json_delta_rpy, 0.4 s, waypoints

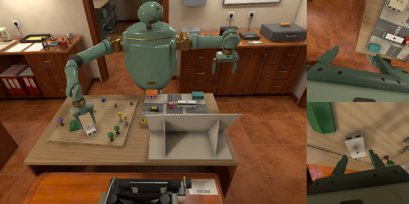R 608 -349 72, 25 19 -95, -60 80 0, 64. L 340 458 243, 0 0 -100, 0 -100 0, 110. Base. Camera 1381 78 812, -79 -5 -61, -2 100 -4

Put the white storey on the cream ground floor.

{"right": {"position": {"x": -0.1, "y": 0.3, "z": -36.6}}, "left": {"position": {"x": -0.1, "y": 0.0, "z": 0.0}}, "base": {"forward": 0.0, "left": -0.1, "turn_left": 0.0}}
